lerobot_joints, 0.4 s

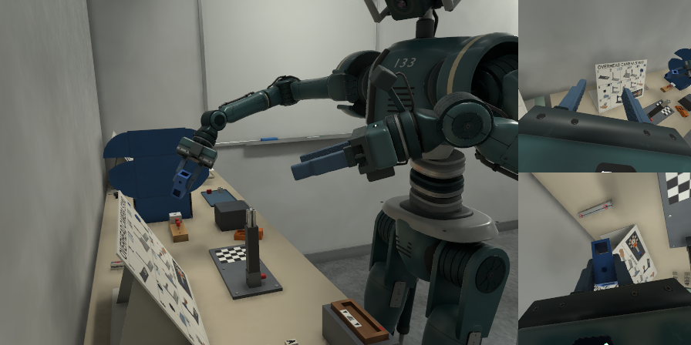R joints 81 73 -96 96 92 -38 -52, 544 -363 243, 54 30 -79, -82 38 -42, 31. L joints -14 55 27 133 -102 47 -8, 442 286 404, 81 -50 -30, -53 -85 0, 65. Torso joints 504. Base. Camera 677 827 526, -28 -93 -22, -95 30 -3
{"right_j1.pos": 81.2, "right_j2.pos": 73.4, "right_j3.pos": -95.9, "right_j4.pos": 95.9, "right_j5.pos": 91.6, "right_j6.pos": -38.3, "right_j7.pos": -51.9, "right_grip.pos": 28, "left_j1.pos": -14.4, "left_j2.pos": 55.0, "left_j3.pos": 26.7, "left_j4.pos": 133.3, "left_j5.pos": -102.0, "left_j6.pos": 46.7, "left_j7.pos": -8.4, "left_grip.pos": 59, "t1.pos": 504.1, "forward.pos": 0.0, "left.pos": 0.0, "turn_left.pos": 0.0}

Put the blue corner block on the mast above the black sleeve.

{"right_j1.pos": 84.6, "right_j2.pos": 74.1, "right_j3.pos": -97.3, "right_j4.pos": 100.2, "right_j5.pos": 97.9, "right_j6.pos": -41.6, "right_j7.pos": -26.0, "right_grip.pos": 18, "left_j1.pos": -14.5, "left_j2.pos": 55.0, "left_j3.pos": 26.7, "left_j4.pos": 133.4, "left_j5.pos": -102.0, "left_j6.pos": 46.8, "left_j7.pos": -8.4, "left_grip.pos": 59, "t1.pos": 504.2, "forward.pos": 0.0, "left.pos": 0.0, "turn_left.pos": 0.0}
